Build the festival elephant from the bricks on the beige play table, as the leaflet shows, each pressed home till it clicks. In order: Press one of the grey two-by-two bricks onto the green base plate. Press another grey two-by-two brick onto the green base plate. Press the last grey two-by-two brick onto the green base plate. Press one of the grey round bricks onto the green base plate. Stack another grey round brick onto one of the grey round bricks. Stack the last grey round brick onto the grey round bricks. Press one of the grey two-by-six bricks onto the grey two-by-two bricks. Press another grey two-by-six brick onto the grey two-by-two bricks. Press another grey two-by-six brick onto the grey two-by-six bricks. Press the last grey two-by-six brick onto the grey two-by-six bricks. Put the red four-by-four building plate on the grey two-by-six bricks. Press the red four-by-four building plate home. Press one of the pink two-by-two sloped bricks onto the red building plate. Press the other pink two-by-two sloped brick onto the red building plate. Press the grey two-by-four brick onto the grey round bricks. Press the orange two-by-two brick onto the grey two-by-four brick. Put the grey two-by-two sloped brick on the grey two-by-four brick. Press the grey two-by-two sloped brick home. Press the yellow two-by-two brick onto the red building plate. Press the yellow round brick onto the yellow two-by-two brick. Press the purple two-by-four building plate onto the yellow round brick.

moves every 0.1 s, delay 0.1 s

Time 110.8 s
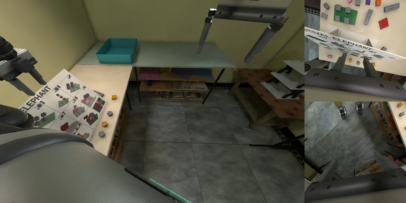C550 R546535323500600500409500542110e588510273 L391571329492600500503500600051e381497261 E525550

L543527518500500497500e495517534
L539534516500501497500e495522534
L534540513e496525533
L529544511500501498500
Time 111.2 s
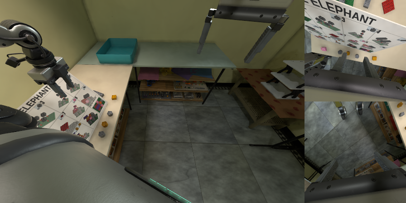C550 R546535323500600500409500542110e588510273 L408585336495600500503500600051e379505275 E525550

L527548511500501497500
L525550512
L525550510501500498500
L524549508
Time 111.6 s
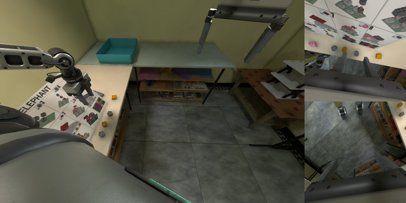C550 R546535323500600500409500542110e588510273 L419606340499600500504500600051e380519289 E525550

L522547508500500499500
L520543509
L516536508
L512528505
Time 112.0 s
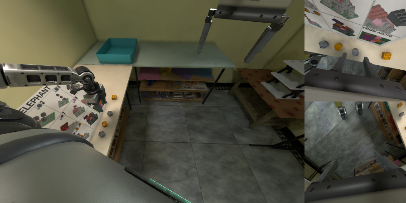C550 R546535323500600500409500542110e588510273 L427624344500600499504501600051e384536297 E525550

L506519502
L501512500
hold
hold
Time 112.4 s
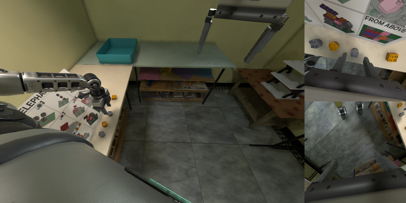C550 R546535323500600500409500542110e588510273 L429630344500600499504501600051e385540299 E525550

L500500500
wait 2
L501510499500501499500
L502519499
L501523499
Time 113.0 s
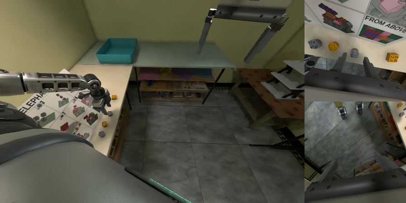C550 R546535323500600500409500542110e588510273 L429633344500600500505500600051e386542299 E525550

L500520500501500500500
L500513500
L501506500
L501502500
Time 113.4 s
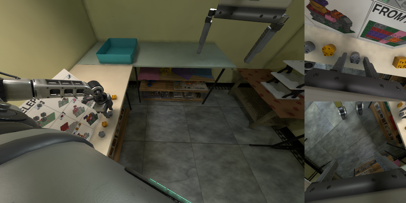C550 R546535323500600500409500542110e588510273 L429640344500600500505500600051e387546300 E525550

hold
hold
L500500500500500500460
L499500500500500500460
L499500500500500500460
